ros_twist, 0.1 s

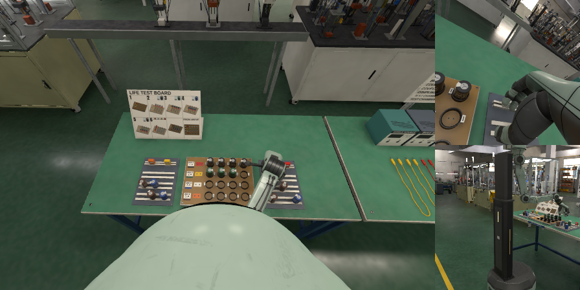R 562 -241 115, 0 1 -100, 91 -41 0, 45, tips 19 24 149, 31 88 149, 8 88 150, -14 48 80. Base. Head 0 55. Camera 102 0 979, 57 0 -82, 0 -100 0

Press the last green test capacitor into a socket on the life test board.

twist: {linear: {x: 0.000, y: -0.125, z: 0.002}, angular: {x: -0.01, y: -0.01, z: -0.69}}
gripper: {position: 0.045}
thumb: {thumb_x: 0.000, thumb_y: 0.000, thumb_z: 0.000}
index: {index_x: 0.000, index_y: 0.000, index_z: 0.000}
middle: {middle_x: 0.000, middle_y: 0.000, middle_z: 0.000}
ring: {ring_x: 0.000, ring_y: 0.000, ring_z: 0.000}
cmd_vel: {linear: {x: 0.000, y: 0.000}, angular: {z: 0.00}}
head: {pan: 0.00, tilt: 0.00}
